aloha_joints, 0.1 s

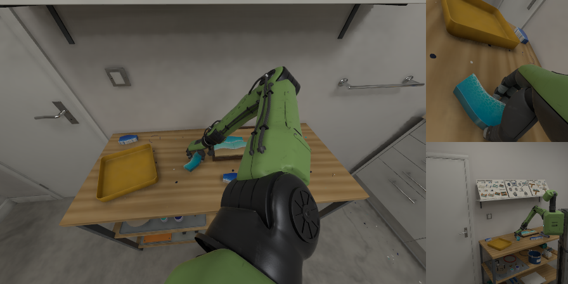R joints -51 104 105 -6 92, 419 -413 863, 1 0 -100, 97 25 1, 43, tips 14 16 124, 24 74 126, 6 76 125, -10 43 56. Torso joints 712. Base. Head -57 46. Camera 94 -68 1468, 38 -59 -72, -84 -54 0
[-0.890, 1.810, 1.841, -0.111, 1.613, 0.45, 0.014, 0.016, 0.124, 0.024, 0.074, 0.126, 0.006, 0.076, 0.125, -0.010, 0.043, 0.056, 0.712, 0.000, 0.000, 0.000, -1.000, 0.801]

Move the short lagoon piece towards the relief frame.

[-0.890, 1.810, 1.841, -0.111, 1.612, 0.48, 0.014, 0.014, 0.124, 0.024, 0.076, 0.126, 0.006, 0.078, 0.125, -0.010, 0.043, 0.056, 0.712, 0.000, 0.000, 0.000, -1.000, 0.801]
